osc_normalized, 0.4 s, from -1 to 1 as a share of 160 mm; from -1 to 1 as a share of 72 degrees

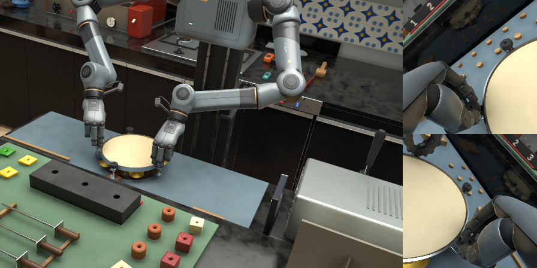R 499 -232 75, 2 2 -100, 88 47 2, 10, tips 16 33 123, 25 59 124, 6 60 124, -13 40 64. L 516 0 77, 4 0 -100, -100 2 -4, 10, tips 17 -34 123, 25 -61 125, 6 -59 124, -13 -40 64. Base. Camera 1590 374 815, -85 -20 -48, -30 94 14

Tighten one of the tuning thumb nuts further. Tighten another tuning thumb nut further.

[0.004, 0.006, 0.003, -0.005, -0.002, -0.223, 1.00, -0.004, -0.025, 0.010, -0.001, 0.007, 0.004, 0.000, 0.008, 0.004, -0.001, 0.000, -0.025, 0.005, -0.001, -0.002, 0.003, 0.002, -0.214, 1.00, -0.001, 0.028, 0.011, 0.005, -0.010, 0.006, 0.000, -0.016, 0.009, -0.001, -0.004, -0.025, 0.001, 0.000, 0.001]
